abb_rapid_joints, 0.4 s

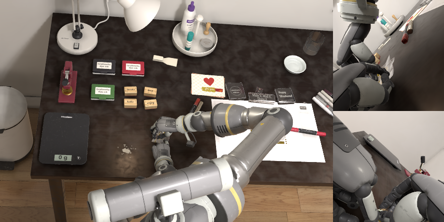R joints 113 92 -130 108 -3 11 69, 520 -381 780, 24 16 -96, 79 55 29, 0, tips 13 34 104, 18 45 105, 3 46 104, -10 41 102, -23 43 92. L joints 60 -18 -90 76 -14 -59 59, 464 -353 751, 30 -19 -93, -65 67 -35, 0, tips 27 -65 80, 24 -92 102, 5 -33 54, -8 -32 50, -18 -32 46. Torso joints 168. Camera -20 426 2360, 31 -48 -82, -72 -68 12
T_ROB_R: MoveAbsJ [112.7,92.2,-130.0,107.6,-3.0,11.4,69.3], vmax, fine, tool0;
T_ROB_R: g_MoveTo 0.0;
T_ROB_R: Set_thumb [13.0,33.6,103.6];
T_ROB_R: Set_index [18.0,45.4,105.4];
T_ROB_R: Set_middle [3.1,45.9,104.3];
T_ROB_R: Set_ring [-10.5,41.3,102.4];
T_ROB_R: Set_little [-22.7,42.5,92.1];
T_ROB_L: MoveAbsJ [60.0,-18.0,-90.2,75.6,-13.7,-59.4,58.6], vmax, fine, tool0;
T_ROB_L: g_MoveTo 0.0;
T_ROB_L: Set_thumb [27.3,-65.5,79.6];
T_ROB_L: Set_index [24.1,-92.0,102.3];
T_ROB_L: Set_middle [4.6,-33.4,53.6];
T_ROB_L: Set_ring [-8.4,-31.9,49.6];
T_ROB_L: Set_little [-18.4,-31.7,45.6];
Set_torso [167.7];

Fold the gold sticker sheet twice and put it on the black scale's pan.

T_ROB_R: MoveAbsJ [103.2,90.4,-117.6,108.6,-59.1,11.9,127.1], vmax, fine, tool0;
T_ROB_R: Set_thumb [13.8,40.2,100.4];
T_ROB_R: Set_index [17.3,39.9,103.2];
T_ROB_R: Set_middle [3.3,44.2,103.7];
T_ROB_R: Set_ring [-10.0,39.9,102.1];
T_ROB_R: Set_little [-22.7,41.5,92.1];
T_ROB_L: MoveAbsJ [60.1,-18.2,-90.1,75.1,-13.1,-59.5,58.2], vmax, fine, tool0;
T_ROB_L: Set_thumb [27.3,-65.7,79.3];
T_ROB_L: Set_index [23.9,-86.8,103.9];
T_ROB_L: Set_middle [4.1,-33.3,53.5];
T_ROB_L: Set_ring [-8.4,-32.0,49.4];
T_ROB_L: Set_little [-18.5,-31.1,46.2];
